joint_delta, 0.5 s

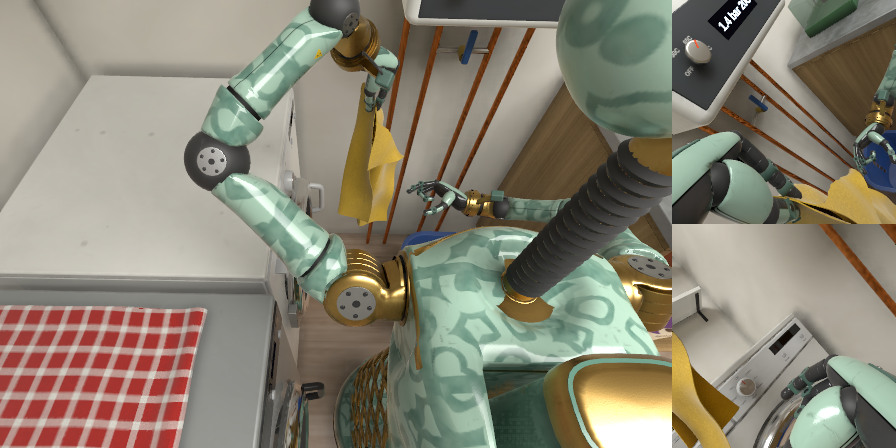R joints 64 28 68 62 32 -54 -55, 399 14 779, -46 89 0, 89 46 1, 38, tips 13 5 104, 13 74 105, 5 37 62. L joints 144 51 79 97 120 80 -168, 369 150 1070, 1 0 -100, -79 62 -1, 0, tips 6 -31 104, 15 -40 104, 5 -37 52. Torso joints 573. Camera -115 217 1439, 56 -1 -83, 1 -100 2

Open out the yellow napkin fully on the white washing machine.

R500500500500500500500501t500500500i500500500m500500500 Lt509478491i504519489m500500501
